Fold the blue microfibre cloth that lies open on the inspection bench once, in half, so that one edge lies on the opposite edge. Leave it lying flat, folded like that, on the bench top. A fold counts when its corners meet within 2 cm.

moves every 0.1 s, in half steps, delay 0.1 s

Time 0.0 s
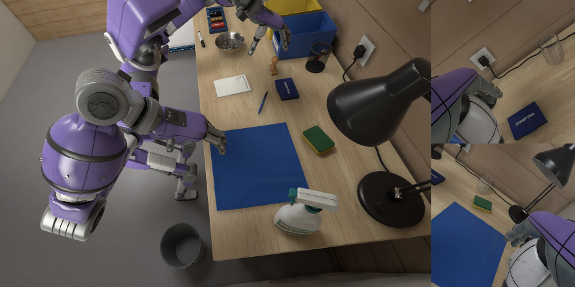C559 R478603310500600501599500510096t515488623i521606624m504606625r487607622e415609275 L533614407500600500401500490096t515512623i521394624m504394625r487393622e486591472

hold
Lm500502500
Li498500500m500519499r500511501
Li496500500m500544485r500542494
Li495500500m501555462r502564467
Lm502542456r503551448
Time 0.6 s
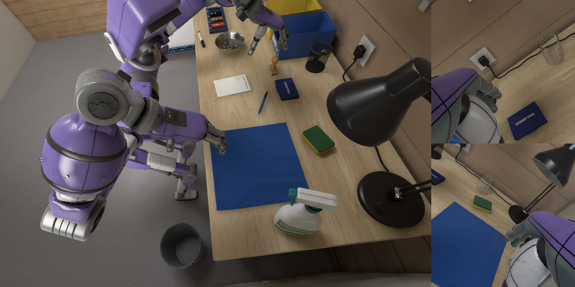C559 R478603310500600501599500510096t515488623i521606624m504606625r487607622e415609275 L533614407500600500401500490086t515512623i518395624m504427618r487422620e486591472

Li498500500m502518469r502524455
Lm501504487r501503476
Lm500501494r500500492
Lm500500495r500500496
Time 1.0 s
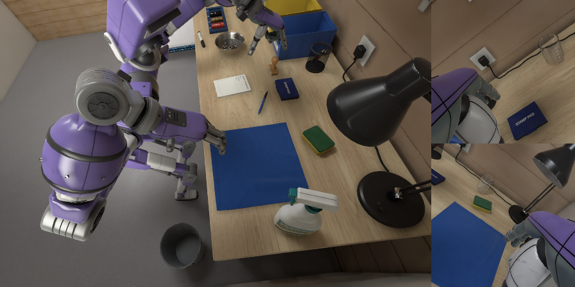C559 R478603310500600501599500510096t515488623i521606624m504606625r487607622e415609275 L533614407500600500401500490072t515512623i516395624m506456579r490460569e486591472

Rm500498500 Lr500500498
Ri498500500m500481499r500489501
Ri496500500m500456485r500458494
Ri495500500m502445462r502437467
